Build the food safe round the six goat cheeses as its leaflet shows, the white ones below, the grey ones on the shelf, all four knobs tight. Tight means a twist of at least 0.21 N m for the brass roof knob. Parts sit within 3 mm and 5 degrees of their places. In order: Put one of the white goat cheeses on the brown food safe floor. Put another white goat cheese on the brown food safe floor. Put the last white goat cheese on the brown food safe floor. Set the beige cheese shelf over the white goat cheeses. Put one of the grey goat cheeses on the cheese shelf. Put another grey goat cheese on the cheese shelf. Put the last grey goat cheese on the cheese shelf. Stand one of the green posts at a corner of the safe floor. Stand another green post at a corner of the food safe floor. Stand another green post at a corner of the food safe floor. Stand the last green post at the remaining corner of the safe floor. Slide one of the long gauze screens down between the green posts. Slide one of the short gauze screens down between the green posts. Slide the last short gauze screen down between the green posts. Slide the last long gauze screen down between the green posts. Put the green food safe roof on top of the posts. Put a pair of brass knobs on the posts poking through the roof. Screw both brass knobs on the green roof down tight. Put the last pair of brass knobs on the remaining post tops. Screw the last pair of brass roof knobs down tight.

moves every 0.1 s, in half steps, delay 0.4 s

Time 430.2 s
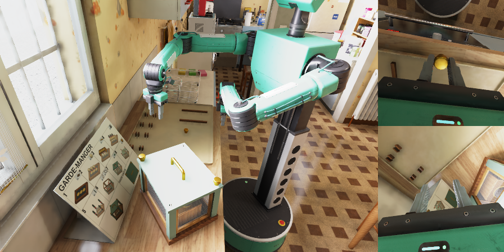C534 R468649490500600500584500445047e495584577 L555683531500600500492500400026e557615442

R544562598502410499500 L485436388
R546562597500410497500 L483438387
R546562597499410498500 L484440386
R545560595500412500500e525512575 L490442384
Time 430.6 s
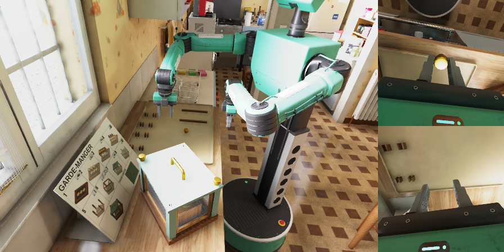C534 R478664513500600500599500516047e496591603 L557667505500600500492500400026e569600414

R539552585500422500500 L499446385
R534546573502432499500 L503448381500500500500
R526534554502450499500 L512450382e611464437
R517520533500468500500 L517450382
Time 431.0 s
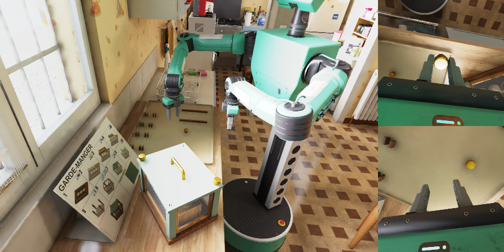C534 R486676531500600499574500567047e500595618 L553656484500600500492500400026e582592399

R508510516500486500500 L527450385
L537452387
L545450391
L553450397
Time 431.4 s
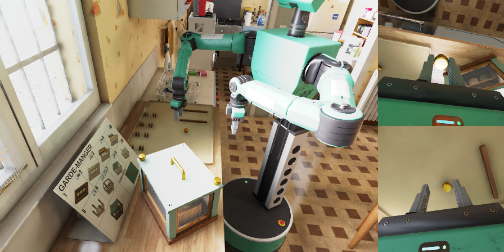C534 R492685545500600500538500592047e505596630 L554645459500600501491501400026e604584384

L564448401
L571448410
L580446421
L587444429
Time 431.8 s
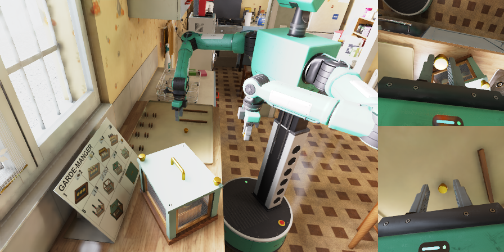C534 R492686546500600500535500594047e506596632 L563634433500600501491501400026e637580375

L584446441
L573454453
L553466470
L533478483
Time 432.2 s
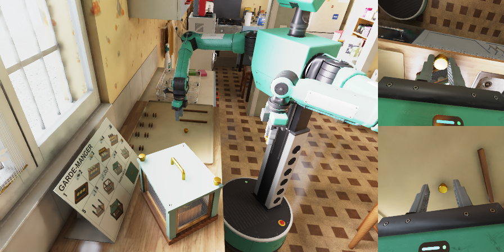C534 R492686546500600500535500594047e506596632 L577624417500600500491500400026e657580374

L515488493
hold
hold
hold
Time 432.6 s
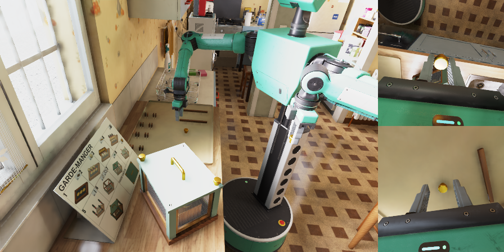C534 R492686546500600500535500594047e506596632 L592615407500600500492500400026e678582379

hold
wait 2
L501498504
R501498504
hold
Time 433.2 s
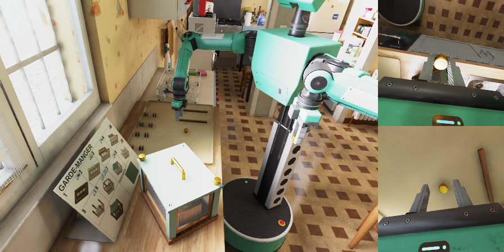C534 R492686546500600500535500594047e506596632 L592615407501600500492500400026e678582379

hold
hold
R512502495
R525508490500498500500
R543516483
